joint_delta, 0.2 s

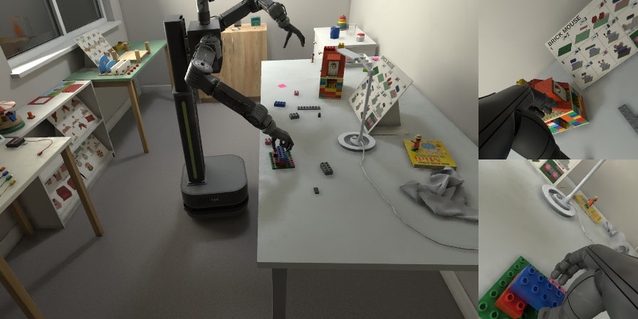R joints 94 105 -122 79 124 -29 -45, 338 -651 797, 2 -1 -100, 100 -6 2, 37, tips 13 14 104, 20 63 105, 6 64 105, -8 35 48, -19 35 43. L joints 116 11 -98 95 79 -81 86, 516 -58 1071, 0 0 -100, -100 0 0, 81, tips 13 10 103, 18 -89 104, 3 -90 105, -11 -90 102, -24 -88 86. Torso joints 668. Base. Camera 104 -1810 1527, 4 84 -55, 99 -8 -6

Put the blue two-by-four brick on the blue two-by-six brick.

R457523570583422486563513t500493500i500507500m500507500r500499504l501498504 B500500500
